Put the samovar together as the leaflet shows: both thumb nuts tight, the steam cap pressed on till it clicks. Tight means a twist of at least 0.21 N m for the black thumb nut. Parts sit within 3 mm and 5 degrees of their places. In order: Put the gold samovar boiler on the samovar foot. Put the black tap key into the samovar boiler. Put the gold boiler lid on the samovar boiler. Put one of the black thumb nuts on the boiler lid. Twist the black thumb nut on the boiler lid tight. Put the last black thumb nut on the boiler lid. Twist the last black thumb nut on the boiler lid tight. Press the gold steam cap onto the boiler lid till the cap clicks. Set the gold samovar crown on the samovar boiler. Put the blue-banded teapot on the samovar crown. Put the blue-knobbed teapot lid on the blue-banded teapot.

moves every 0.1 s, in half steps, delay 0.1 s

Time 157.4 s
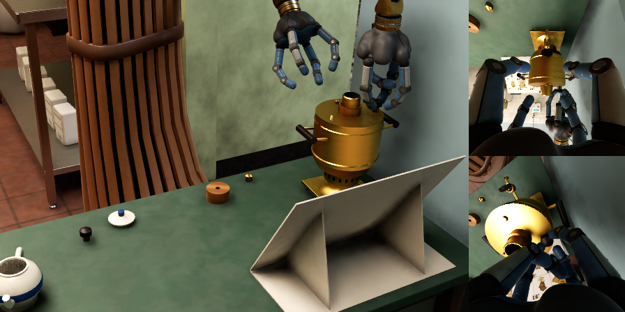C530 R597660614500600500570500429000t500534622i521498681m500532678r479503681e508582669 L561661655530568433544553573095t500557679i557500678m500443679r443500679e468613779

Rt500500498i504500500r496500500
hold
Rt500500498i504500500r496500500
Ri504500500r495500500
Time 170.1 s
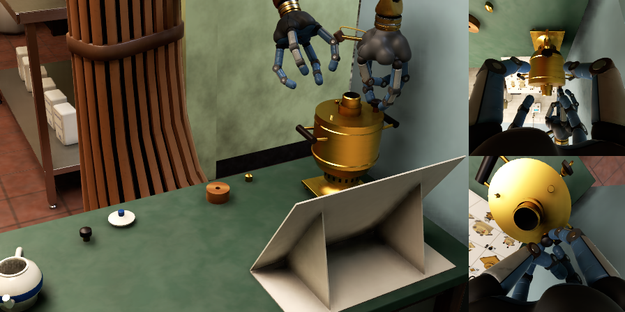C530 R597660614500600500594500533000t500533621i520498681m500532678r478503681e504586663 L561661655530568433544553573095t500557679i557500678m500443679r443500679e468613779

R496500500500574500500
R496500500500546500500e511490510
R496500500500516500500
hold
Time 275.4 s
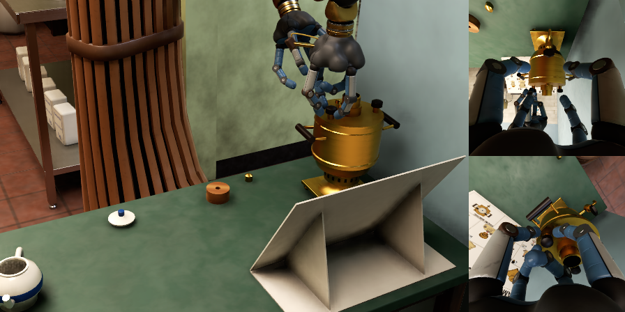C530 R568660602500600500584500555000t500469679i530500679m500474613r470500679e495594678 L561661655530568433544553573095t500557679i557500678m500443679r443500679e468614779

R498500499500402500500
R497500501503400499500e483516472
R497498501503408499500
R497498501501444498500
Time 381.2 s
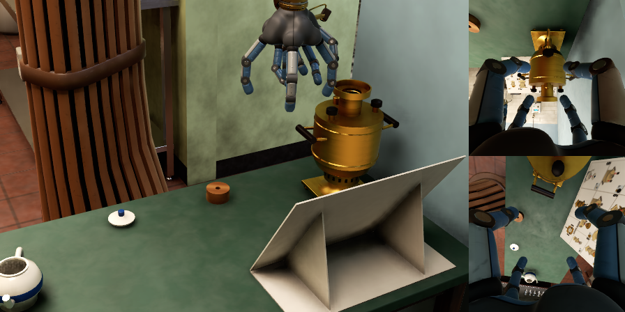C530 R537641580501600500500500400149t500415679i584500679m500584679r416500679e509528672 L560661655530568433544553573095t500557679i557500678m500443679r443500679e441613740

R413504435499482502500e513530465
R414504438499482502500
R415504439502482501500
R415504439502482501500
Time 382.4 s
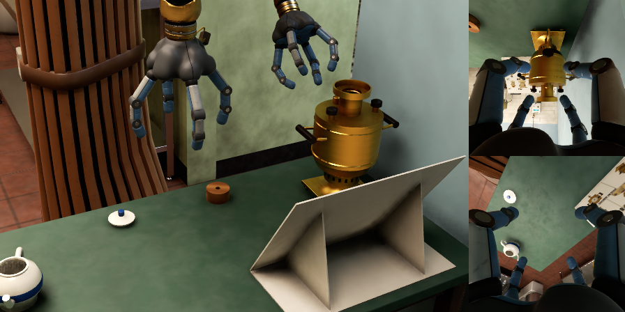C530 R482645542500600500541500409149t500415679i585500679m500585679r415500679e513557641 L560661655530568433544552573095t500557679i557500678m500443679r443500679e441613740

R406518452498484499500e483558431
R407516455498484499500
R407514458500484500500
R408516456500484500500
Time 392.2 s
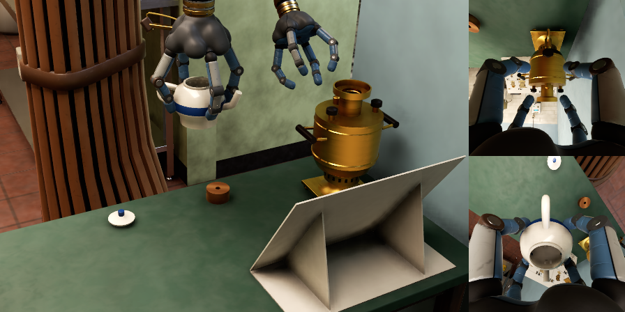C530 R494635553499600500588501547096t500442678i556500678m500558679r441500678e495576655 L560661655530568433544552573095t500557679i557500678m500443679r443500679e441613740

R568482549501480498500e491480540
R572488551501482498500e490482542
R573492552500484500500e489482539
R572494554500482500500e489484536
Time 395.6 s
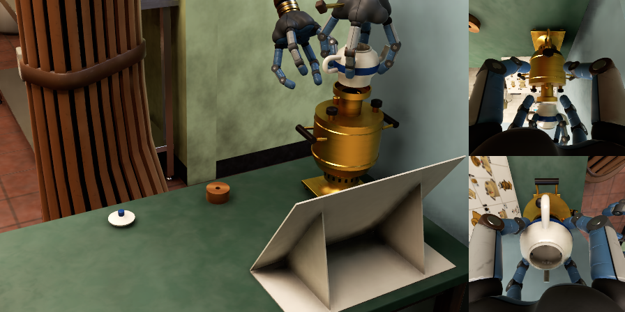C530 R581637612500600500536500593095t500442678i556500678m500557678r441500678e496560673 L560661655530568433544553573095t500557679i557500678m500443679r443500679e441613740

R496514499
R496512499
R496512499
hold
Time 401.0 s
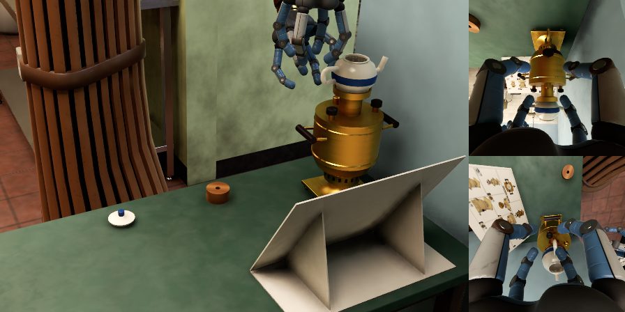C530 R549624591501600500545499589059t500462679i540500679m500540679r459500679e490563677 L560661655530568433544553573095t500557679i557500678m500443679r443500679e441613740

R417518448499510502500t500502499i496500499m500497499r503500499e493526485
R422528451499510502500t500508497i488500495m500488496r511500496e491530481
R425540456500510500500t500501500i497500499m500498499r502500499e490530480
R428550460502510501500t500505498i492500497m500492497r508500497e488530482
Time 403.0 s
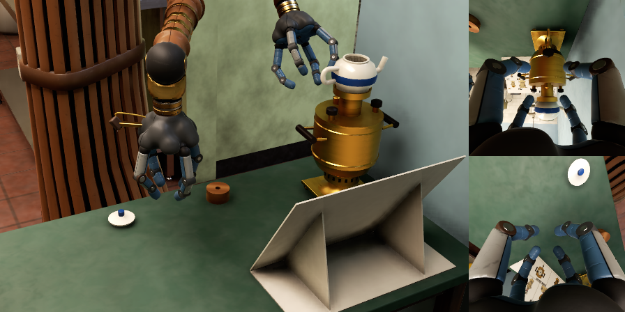C530 R475688549500600501578500563049t500465679i534500678m500534678r466500678e476597650 L560661655530568433544552573095t500557679i557500678m500443679r443500679e442613740

R448552473498510499500
R462536480498506499500
R480518490
hold
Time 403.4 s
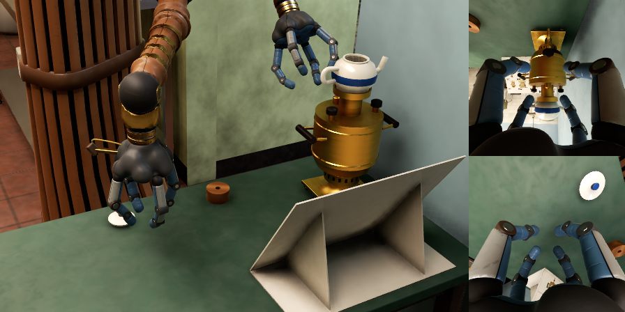C530 R464700542500600500582499557049t500465679i534500678m500534678r466500678e471602642 L560661655530568433544552573095t500557679i557500678m500443679r443500679e442613740

R499498502499500502500
hold
hold
R500500500
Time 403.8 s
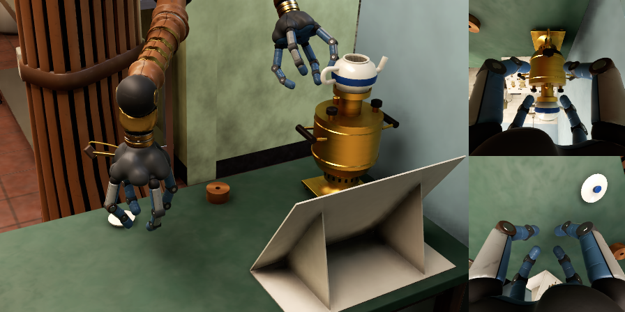C530 R463701542500600500582500557049t500465679i534500678m500534678r466500678e471602642 L560661655530568433544552573095t500557679i557500678m500443679r443500679e442613740

hold
hold
L498498499 B499501499
B499503498
L498498496500498500500 B498504497
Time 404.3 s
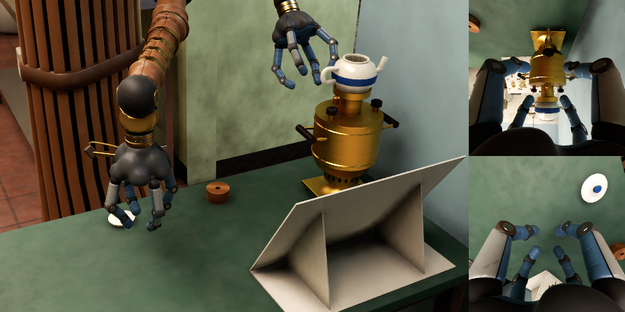C530 R463701542500600500583500556049t500465679i534500678m500534678r466500678e471602642 L560661654530568433544552573095t500557679i557500678m500443679r443500679e442613740

L498500496 B497505496
L499500494500498500500 B496507495
L499498494 B496508495
L500498493500498500500 B496509494
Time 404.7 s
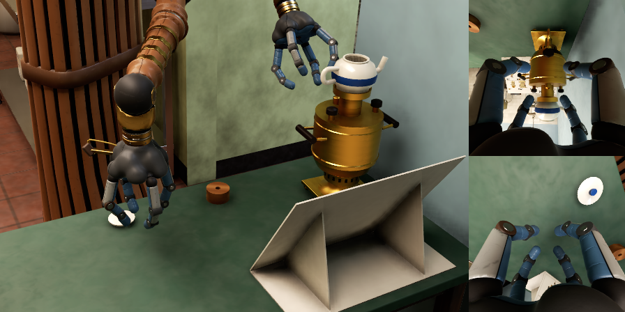C530 R461701545500600500583500555049t500465679i534500678m500534678r466500678e471602644 L560661654530568433544552573095t500557679i557500678m500443679r443500679e443613742

L500498490500496500500 B495510493
L500498490 B494511492
L500498490498496499500 B494512492
L498498489 B494512491
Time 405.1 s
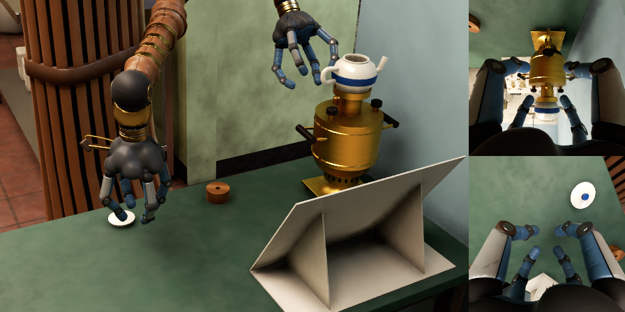C530 R459701549500600500584500554049t500465679i534500678m500534678r466500678e470602648 L560661655530568433544552573095t500557679i557500678m500443679r443500679e445613746

L499500487500496500500 B493513490
L501500487 B493514490
L500498488500496500500 B493514490
L500498488500496500500 B493514490
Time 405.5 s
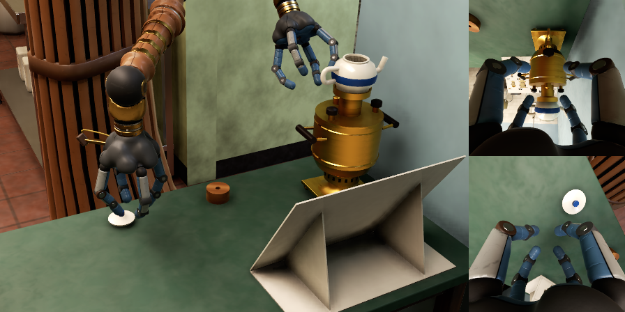C530 R455701555500600500586500551049t500465679i534500678m500534678r466500678e470602653 L560661654530568433544553573095t500557679i557500678m500443679r443500679e447614751

L499498486501496498500 B492515490
L501498487501494498500 B492515489
L500498488 B493515489
L500498488500496500500 B493514490
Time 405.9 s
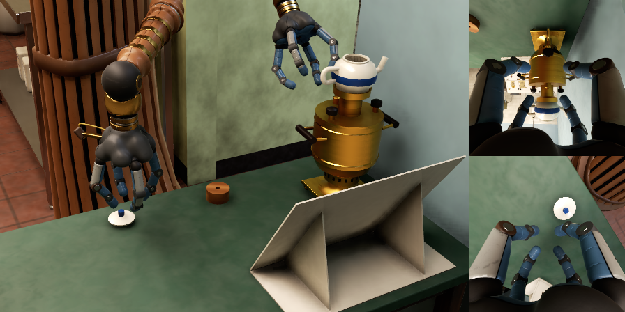C530 R452701562500600500588500548049t500465679i534500678m500534678r466500678e469602659 L560661654530568433544552573095t500557679i557500678m500443679r443500679e450614757

L501500487500496500500 B493514490
L498500487500496500500 B493513490
L498498487500496500500 B494513491
L499498490500496500500 B494512492
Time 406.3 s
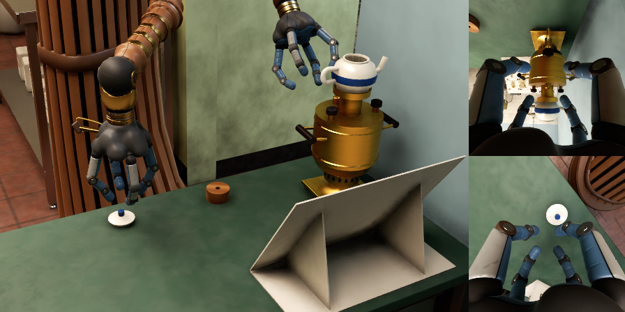C530 R449701568500600500589500546049t500465679i534500678m500534678r466500678e469602665 L560661654530568433544552573095t500557679i557500678m500443679r443500679e454614762

L498498490 B494511492
L500498491500498500500 B494510492
L500498491500496500500 B495510493
L499498493 B496509494
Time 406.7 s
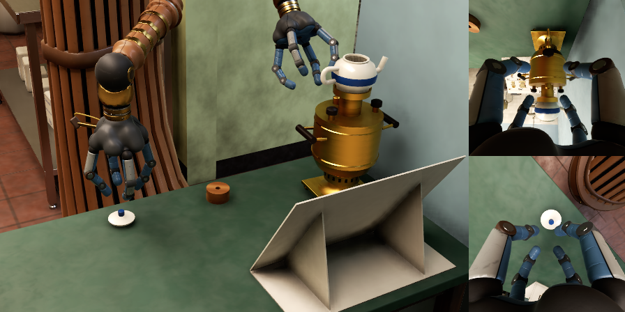C530 R446701573500600500590500543049t500465679i534500678m500534678r466500678e469602669 L560661654530568433544552573095t500557679i557500678m500443679r443500679e457615765

L499498493498498499500 B497507495
L498498495 B497505496
L497498496 B498504497
L497498496 B498503498
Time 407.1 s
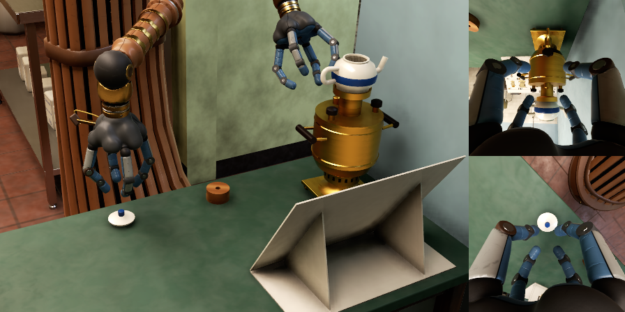C530 R445701576500600500591500542049t500465679i534500678m500534678r466500678e470602672 L561661654530568433544553573095t500557679i557500678m500443679r443500679e459615768

B499502499
hold
L497500501500498500500
hold
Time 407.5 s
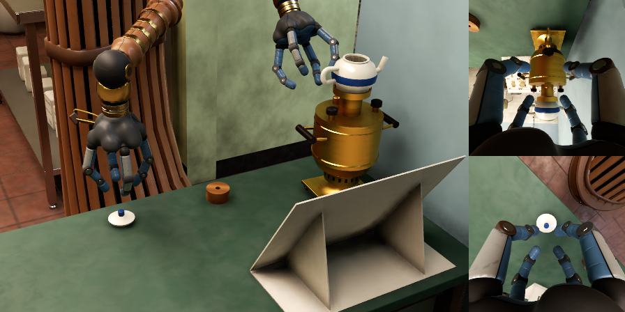C530 R445701576500600500591500542049t500465679i534500678m500534678r466500678e470602673 L561661654530568433544553573095t500557679i557500678m500443679r443500679e459615769

L497498501
hold
L499498502
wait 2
R497508501t500502500i499500500m500499500r501500500
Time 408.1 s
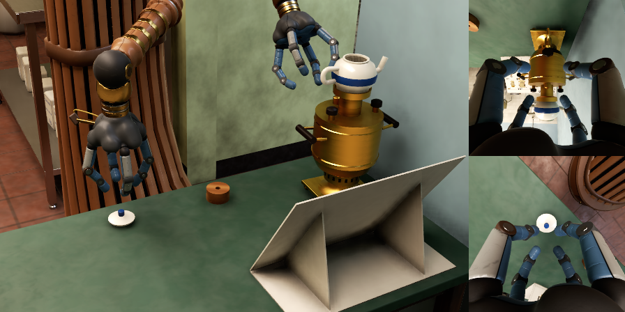C530 R445701576500600500591500542049t500465679i534500678m500534678r466500678e470602673 L560661654530568433543553573095t500557679i557500678m500443679r443500679e459615769

R497520501t500507500i494500500m500494500r506500500
R497532501t500503500i499500500m500499500r501500500
R497538501t500505498i492500497m500492497r508500497
R496542500t500502500i498500500m500498500r502500500
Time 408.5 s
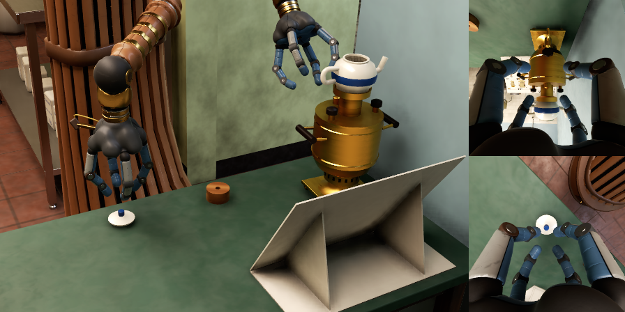C530 R445705576500600500591500542041t500470679i531500679m500531679r469500679e468603672 L561661654530568433543553573095t500557679i557500678m500443679r443500679e459615769

R496540500t500504501i497500501m500497501r503500501
R496540500t500503501i499500502m500499502r501500502
R495540502t500503500i496500500m500496500r504500500
R495534502t500506497i491500496m500491496r509500496
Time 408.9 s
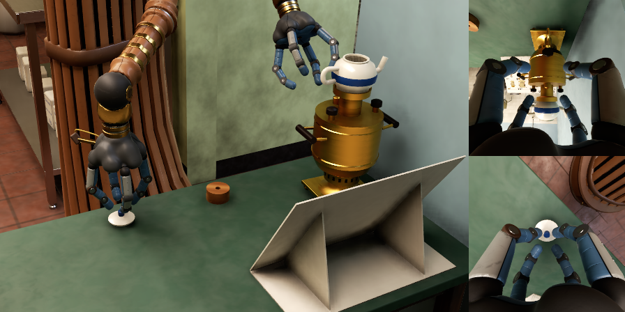C530 R444714576500600500591500542034t500474679i528500679m500528679r472500679e465605670 L560661654530568433543553573095t500557679i557500678m500443679r443500679e459615769

R499522502t500501500i498500500m500498500r502500500
R500510500t500504499i495500498m500495498r505500498
Rt500507497i490500495m500490495r510500495
Rt500498501i502500501m500502501r498500501
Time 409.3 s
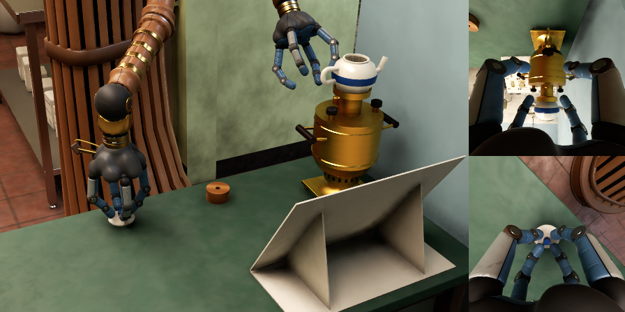C530 R444720576500600500591500542026t500477678i523500678m500523678r477500677e463607669 L560661654530568433543553573095t500557679i557500678m500443679r443500679e459615769

hold
Ri507500504
hold
R499500502
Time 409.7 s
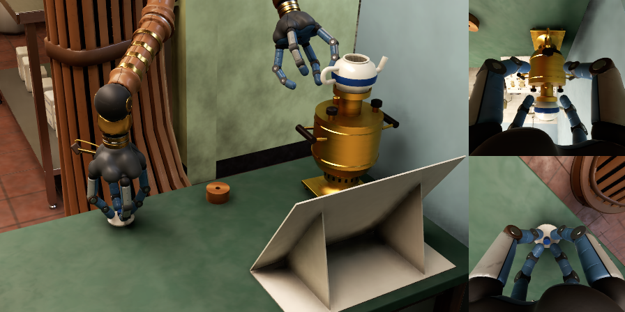C530 R444720576500600500591500542028t500476679i524500678m500524678r477500678e463607669 L561661654530568433543553573095t500557679i557500678m500443679r443500679e459615769

R501500503
hold
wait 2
R498498499t500505500i495500500m500496501r504500501
R496498498
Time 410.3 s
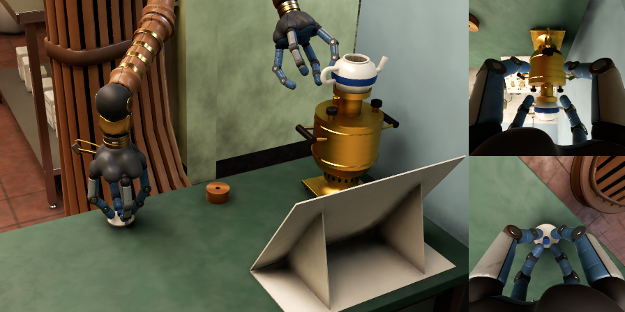C530 R444720576500600500591500542029t500476679i525500679m500524678r476500678e463607669 L561661654530568433543553573095t500557679i557500678m500443679r443500679e459615769

Rt500505500i495500500m500495500r505500500
Rt500505500i495500500m500494500r506500500
Rt500505500i495500500m500494500r506500500
Rt500505500i494500500m500494500r506500500
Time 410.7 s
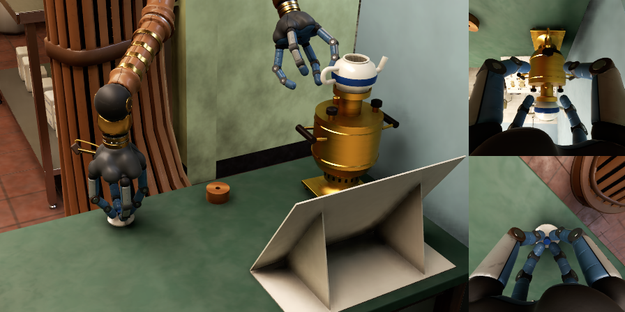C530 R444720576500600500591500542018t500482679i519500679m500519679r481500679e463607669 L560661654530568433543553573095t500557679i557500678m500443679r443500679e459615769

Rt500501499i494500499m500492499r507500499
Ri499500499m500492499r502500499
R500500500t500506497i494500496m500494496r506500496
R497494501t500511495i488501493m500490493r511500493
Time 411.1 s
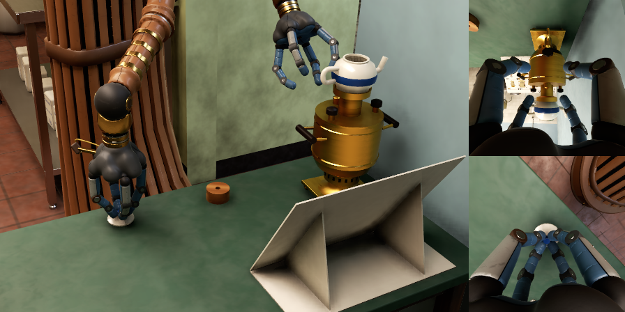C530 R444719576500600500591500542013t500483680i517500680m500515681r485500680e463607669 L561661654530568433543553573095t500557679i557500678m500443679r443500679e459615769

R497484501t500514493i483500491m500485490r516500491
R501476503i483499491m500483490r516499491
R501476503
R499484502i484498491
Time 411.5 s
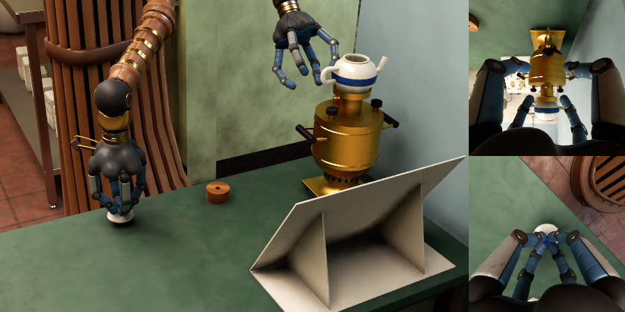C530 R444717576500600500591500542010t500485679i515501679m500515680r486501679e464606670 L560661654530568433543553573095t500557679i557500678m500443679r443500679e459615769

hold
hold
hold
R500482500
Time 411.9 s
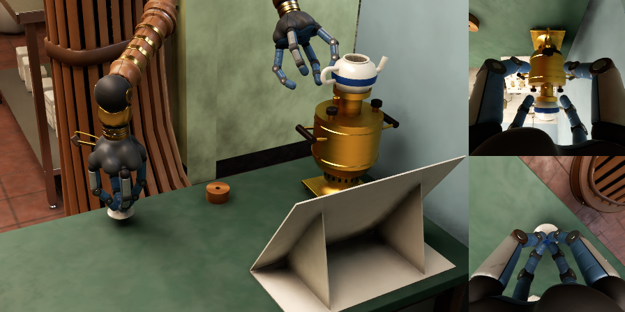C530 R444715576500600500591500542010t500485679i515501679m500515680r486501679e465606670 L561661654530568433543553573095t500557679i557500678m500443679r443500679e459615769

R503460499e516490503
R504436497e523486507
R504420495e522484509
R509414495
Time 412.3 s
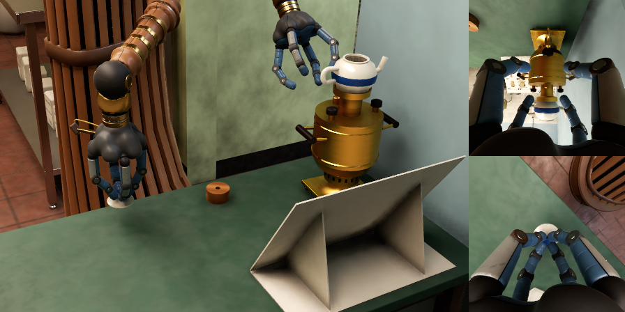C530 R445704576500600500591500542010t500485679i515501679m500515680r486501679e468604672 L560661654530568433543553573095t500557679i557500678m500443679r443500679e459615769

R512414497
R521422502503496499500
R532430502503492499500
R547440503500488500500
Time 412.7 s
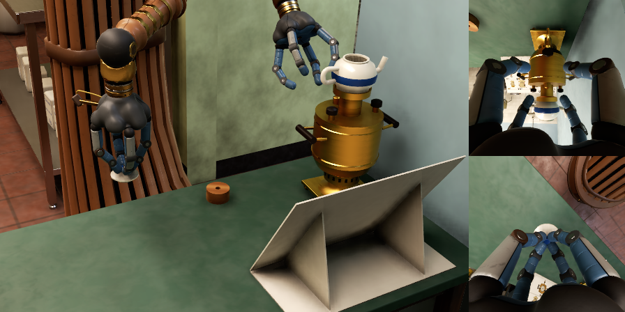C530 R449686575500600500590500543010t500485679i515501679m500515680r486501679e472600675 L561661654530568433543553573095t500557679i557500678m500443679r443500679e459615769

R560446505500486500500t500511494i484497491m501483490r516498491
R565446507500486500500e520482514
R565446507500486500500e523482513
R567444508500486500500e519484511
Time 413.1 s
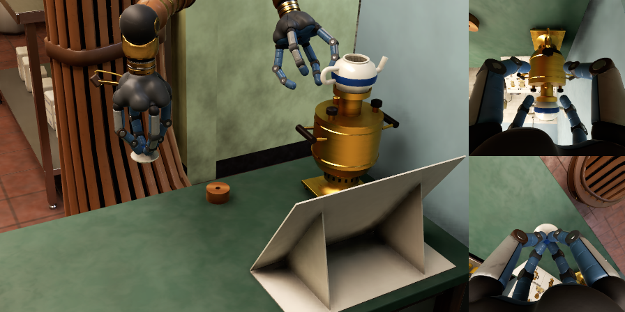C530 R462674576500600500585500552010t500485679i515500679m500514679r486501679e476597679 L561661654530568433543553573095t500557679i557500678m500443679r443500679e459615769

R563444508500486500500e515486510
R563444508501484498500e514484507
R564446511503484499500e515484505
R562446510502486501500e518484504
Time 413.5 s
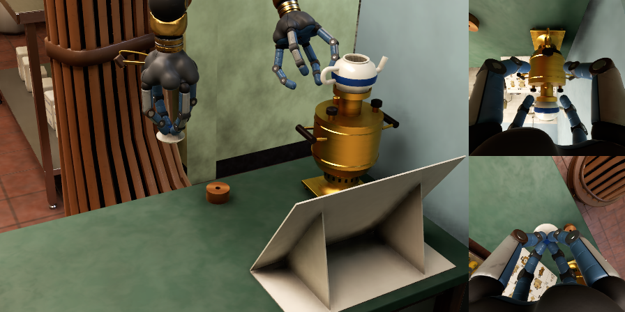C530 R477662578500600500579500562010t500485679i515500679m500514679r486501679e479593682 L561661654530568433543553573095t500557679i557500678m500443679r443500679e459615769

R563446508500486500500e519484502
R565446507501486498500e520482501
R566446505501486498500e524480496
R564446505501486498500e524480496
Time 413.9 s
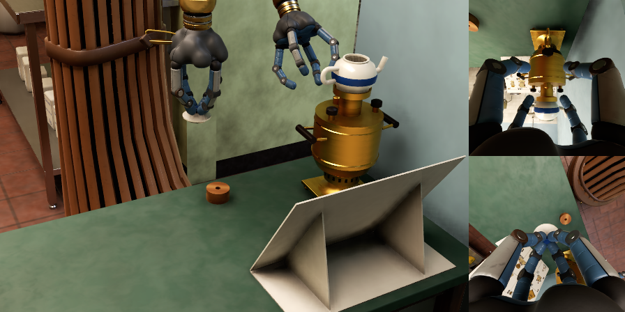C530 R492650580499600500571500570010t500485679i515500679m500514679r486501679e483589683 L561661654530568433543553573095t500557679i557500678m500443679r443500679e459615769

R564444506501486498500e524478496
R563444508500486500500e526474497
R563444508500486500500e541456502
R563444508501486498500e554440504
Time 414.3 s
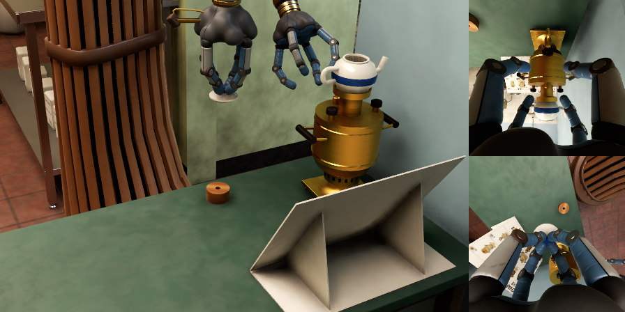C530 R506638581499600500563500577010t500485679i515500679m500514679r486501679e488585682 L561661654530568433543553573095t500557679i557500678m500443679r443500679e459615769

R565444507501486498500e544448501
R565446507498486499500i484496491e530462497
R565450509498486499500e535450501
R565458518500488500500e539438510
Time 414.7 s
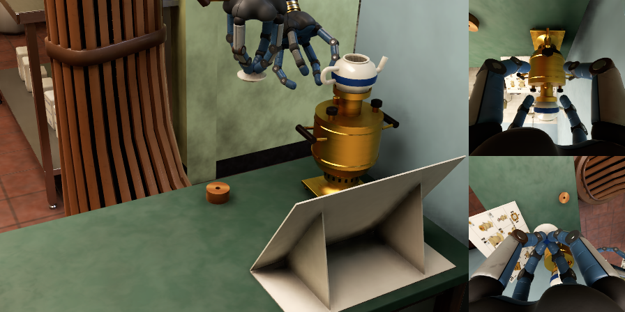C530 R521626582500600500555500584010t500485679i515500679m500514679r486501679e498574682 L561661654530568433543553573095t500557679i557500678m500443679r443500679e459615769

R569466527500490500500e529448514
R570476534500492500500e515468516
R570482538499492497500e507478517
R569484540499492497500t500512494r515497492e507478517
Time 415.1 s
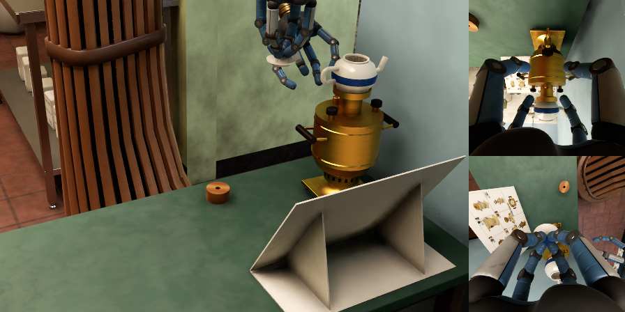C530 R537619589499600500548500587010t500485679i515500679m500514679r486500679e504563685 L561661654530568433543553573095t500557679i557500678m500443679r443500679e459615769

R569484540501494498500e508478511
R571488541501494498500e510478507
R572488539500494500500e511476505
R570488538500494500500e511476501
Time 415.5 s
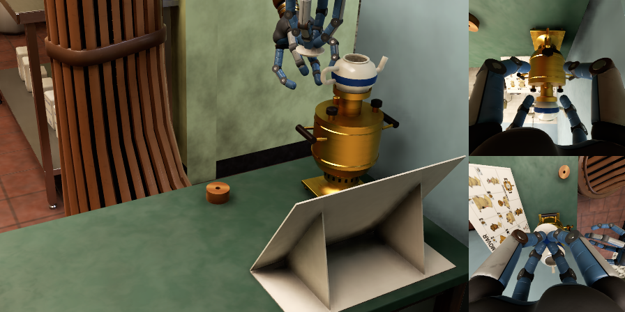C530 R554617598500600500544500590010t500484680i515500679m500514679r486500679e505558689 L561661654530568433543553573095t500557679i557500678m500443679r443500679e459615769

R571488537501494498500e512476497
R573488538499492497500e513476495
R572490539499492497500e514476494
R564498538501494498500m501485491
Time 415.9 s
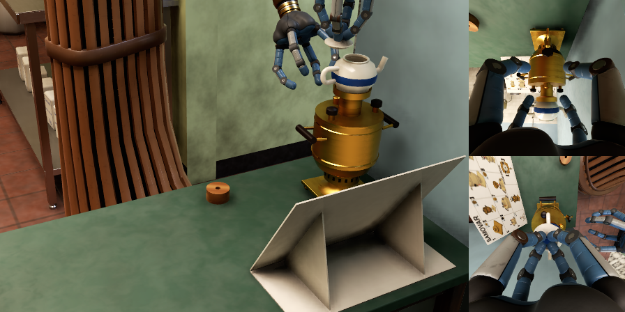C530 R571615606499600500539501592010t500484680i515500679m500514679r486500679e508553689 L561661654530568433543553573095t500557679i557500678m500443679r443500679e459615769

R551510532501496498500
R529524518
R508530506
R496522498
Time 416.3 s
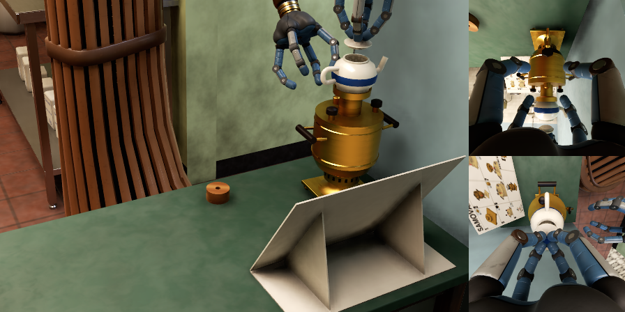C530 R581618612499600500536501593010t500484680i515500679m500514679r486500679e509551687 L561661654530568433543553573095t500557679i557500678m500443679r443500679e459615769

hold
hold
hold
hold
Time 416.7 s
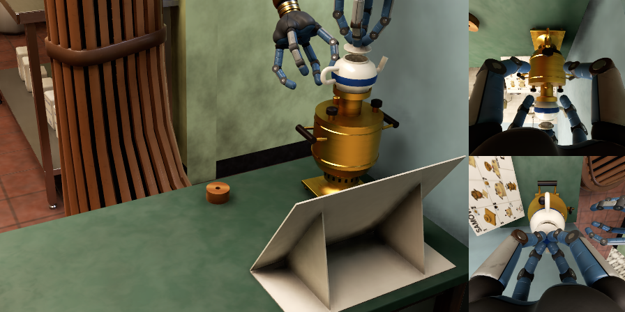C530 R581620611500600500537500593010t500484680i515500679m500514679r486500679e509553687 L561661654530568433543553573095t500557679i557500678m500443679r443500679e459615769

hold
hold
R494498499
hold
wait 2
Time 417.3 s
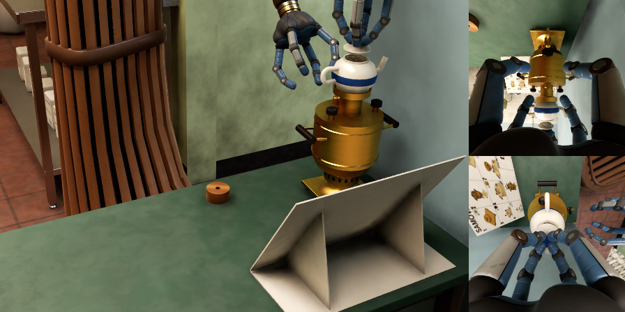C530 R580620611500600500537500593010t500484680i515500679m500514679r486500679e509553687 L561661654530568433543553573095t500557679i557500678m500443679r443500679e459615769

R497500501
R499504502
R499508502t500513493i484496491m500486492
R496508503
R496508503
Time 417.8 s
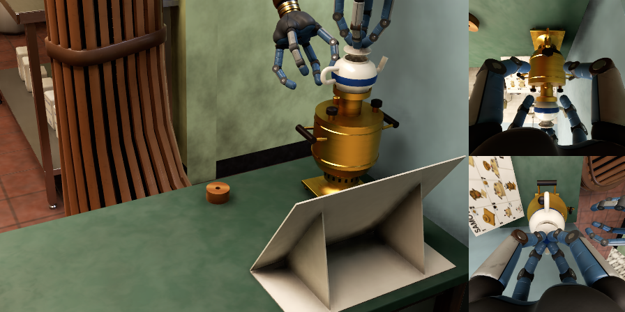C530 R581622612500600500537500593010t500484680i515500679m500514679r486500679e508553687 L561661654530568433543553573095t500557679i557500678m500443679r443500679e459615769

R498506504
R496504503e503496499
hold
hold
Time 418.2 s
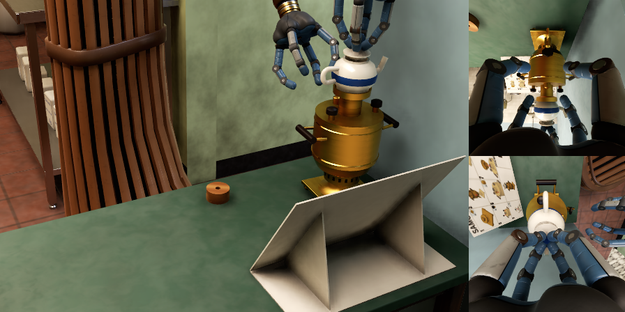C530 R581623612500600500537500593010t500484680i515500679m500514679r486500679e508554687 L561661654530568433543553573095t500557679i557500678m500443679r443500679e459615769

hold
R498500499
R498504499
R496506498
R496506498
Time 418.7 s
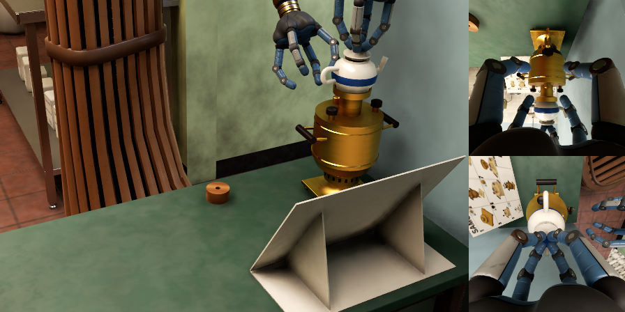C530 R581624612500600500537500593010t500484680i515500679m500514679r486500679e508554687 L561661654530568433543553573095t500557679i557500678m500443679r443500679e459615769

R496506498
R496506498
hold
hold
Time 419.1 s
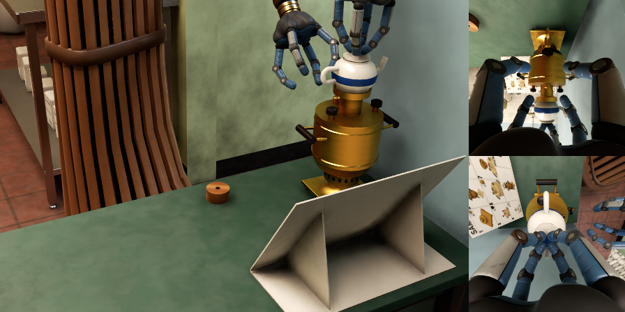C530 R581626612500600500537500593010t500484680i515500679m500514679r486500679e508554687 L561661654530568433543553573095t500557679i557500678m500443679r443500679e459615769

hold
R496500500
hold
R494502499
R496502500
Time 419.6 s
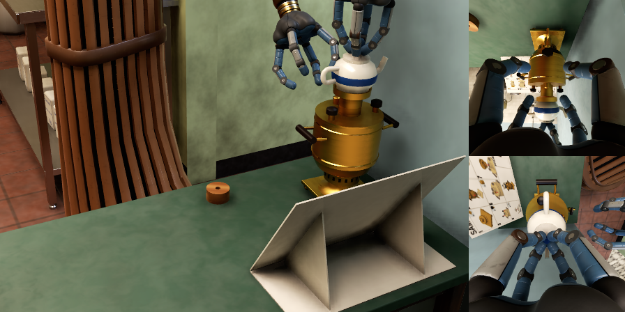C530 R581626612500600500537500593010t500484680i515500679m500514679r486500679e508555687 L561661654530568433543553573095t500557679i557500678m500443679r443500679e459615769

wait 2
R496500498t500510495i488497494m500490495r511498494
R496498498t500504498i496499498m500497498r504499498
Rt500499500i501500500m500501500r499500500
Rt500499500i501500500r499500500
Rt500498500i502499500m500501500r498500500
Rt500498499i502499499m500502499r498500499
R496498500t500495499i505500499m500506499r494500499
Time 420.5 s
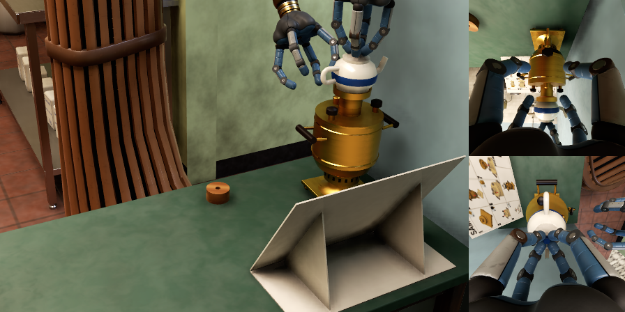C530 R581626612500600500537500593014t500482680i518500680m500516680r484500680e508555686 L561661654530568433543553573095t500557679i557500678m500443679r443500679e459615769

Rt500490500i510500500m500511500r490500500
Rt500489500i511500500m500512500r488500500
Rt500493500
hold
